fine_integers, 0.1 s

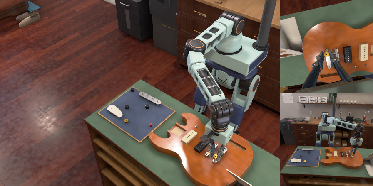R 598 310 942, -1 0 -100, 6 -100 0, 21. Base. Camera 1390 715 2097, -51 -54 -67, -68 73 -7
59811,31024,94209,-31371,-990,79,2078,0,0,0

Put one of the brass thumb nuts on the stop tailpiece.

59811,31024,93809,-31367,-986,78,1142,-8,-8,0
